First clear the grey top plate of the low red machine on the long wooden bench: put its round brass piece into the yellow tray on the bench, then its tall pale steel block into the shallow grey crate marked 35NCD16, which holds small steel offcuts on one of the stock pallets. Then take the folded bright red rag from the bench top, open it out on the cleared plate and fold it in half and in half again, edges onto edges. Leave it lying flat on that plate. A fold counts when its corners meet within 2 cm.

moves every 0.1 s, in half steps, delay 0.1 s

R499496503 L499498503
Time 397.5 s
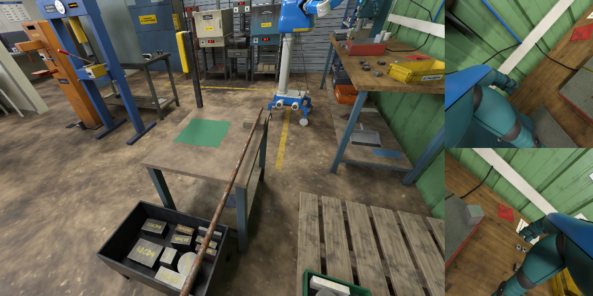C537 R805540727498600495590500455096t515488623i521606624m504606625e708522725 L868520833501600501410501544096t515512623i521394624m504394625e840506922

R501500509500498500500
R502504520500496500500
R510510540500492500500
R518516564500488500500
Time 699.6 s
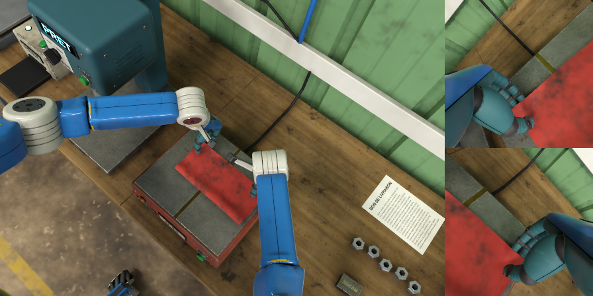C563 R541732336483594471559534573024t515527624i521566625m504566625e526659251 L499728372477594476441466426024t515473624i521434626m504433625e414665344

R500494500 L500494500
hold
R498496499
hold
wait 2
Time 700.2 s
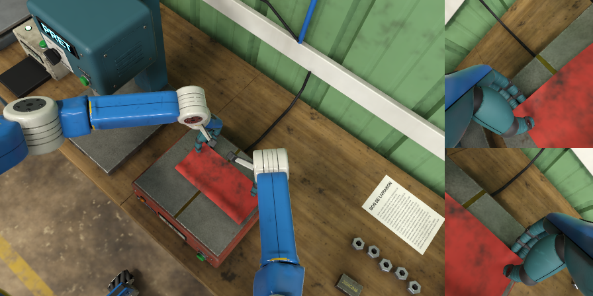C563 R541731337482594471559534573024t515527624i521566625m504566625e526658251 L500728372477594476441466426024t515473624i521434626m504433625e414665344

hold
R500496500 L500496500
R503494502 L502494504
R508490506 L505490507
R509486507 L507486511501500498500
R507480503504500495500 L504480508504500495500
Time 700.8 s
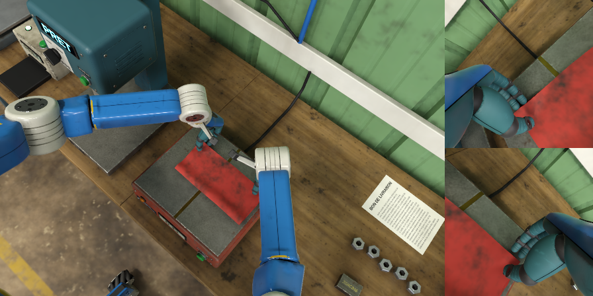C563 R542730338482594471559534573024t515527624i521566625m504566625e525658252 L501727374477594476441466426024t515473624i521434626m504433625e415664344

R503476500508500493500 L498476503508500493500
R502474494509500492500 L493474502509500492500
R501472493508500493500 L493472499508500493500
R501472493508500493500 L492472501508500493500
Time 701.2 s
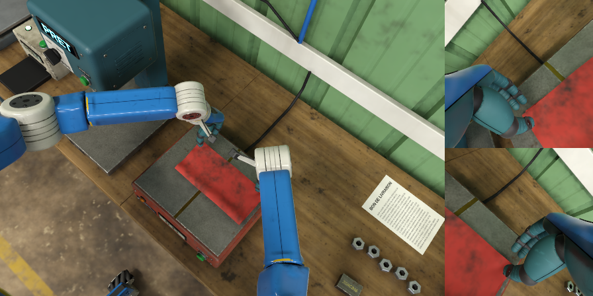C563 R544726339487596475561528575024t515527624i521566625m504566625e527657250 L501723375481596480440473425024t515473624i521434626m504433625e413664345

R501472493508500493500e515486484 L493472499508500493500
R502474494508500493500 L493474502508500493500
R502472494508500493500 L494474501508500493500e482492513
R499480494507500495500 L493480499507500495500
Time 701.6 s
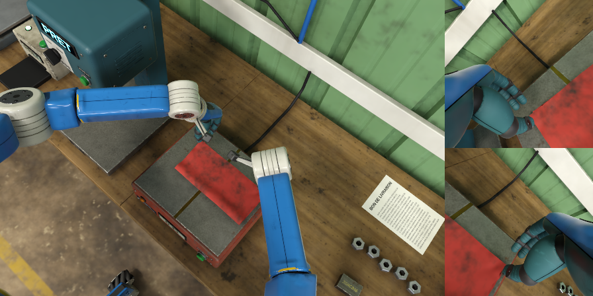C563 R545721338491598480562521576024t515527624i521566625m504566625e531654246 L500718376485598486439480424024t515473624i521434626m504433625e408663348

R499486494505500497500 L496484499504500495500
R498492499
hold
hold
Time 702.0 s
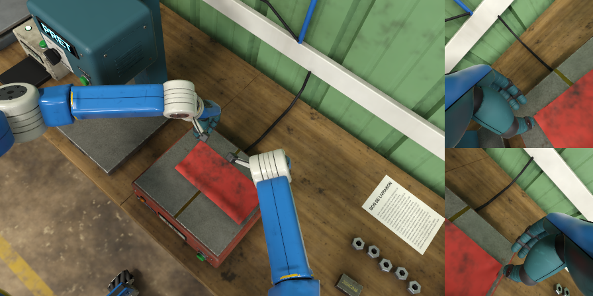C563 R545719338493598483562517577024t515527624i521566625m504566625e533654243 L500716376488599488438483423024t515473624i521434626m504433625e405662349

hold
hold
R495496496500496500500t500498500i500502500m500502500 L489496494
R494496495500492500500 L480494489501504498500
R489498491501484498500m500502500 L464492481502506497500
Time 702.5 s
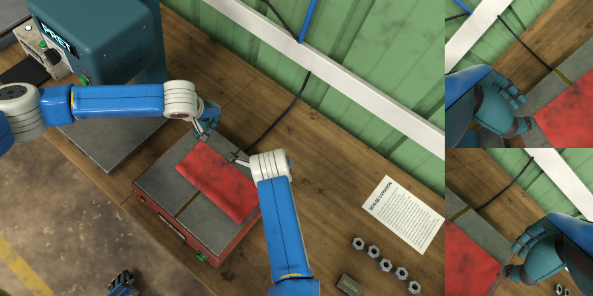C563 R545719338493598483561517577025t515527624i521567625m504566625e533654243 L499716376488599488438483423024t515473624i521434626m504433625e405662350

R482498488503476500500 L452490474502508497500
R477500487503470500500 L444490471502510497500
R477500487503468500500 L443490472502510497500
R480500489503470500500 L443490472502510497500
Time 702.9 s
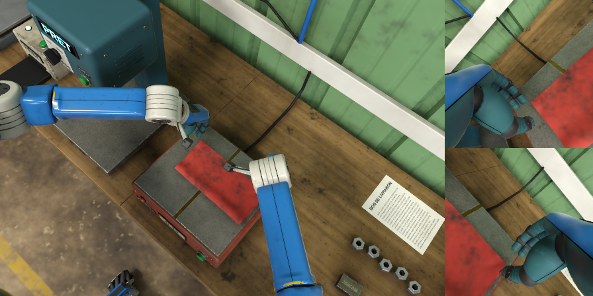C563 R542719337496599484549516586028t515526624i521568625m504568625e534655240 L491715371489599491434486427024t515473624i521434626m504433625e394664352

R480500489503470502500e504496488 L444490471502510497500
R479500488503470502500 L444490471502510497500
R480500487503470500500 L443490469502510497500
R477500487503470500500 L441490468502510497500
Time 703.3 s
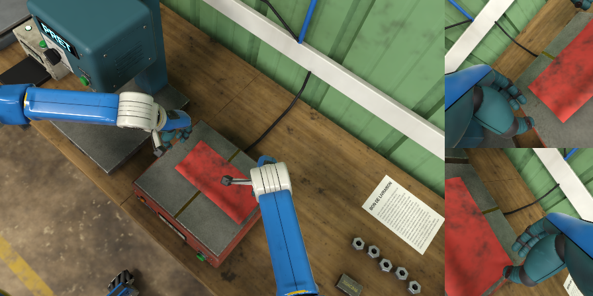C563 R539720336499599485529515594028t515526624i521568625m504568625e535654237 L480713366491599494428489431024t515473624i521434626m504433625e381664353

R479498488502470501500 L443488469502510497500
R480498489502470501500 L443488469502510497500
R482500488503470500500 L444490471502512497500
R482500488503470500500 L444490471502512497500
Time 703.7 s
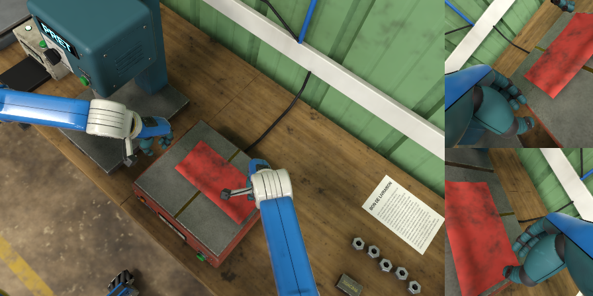C563 R535720335502599487509513599028t515526624i521568625m504568625e536655234 L468711360494600497423493436024t515473624i521434626m504433625e367663352

R480500487503470502500 L444488471501510498500e443476495
R479500488503470502500 L444488471501510498500
R480500487503470500500 L444490471502510497500
R480498489503470500500 L444492471502510497500
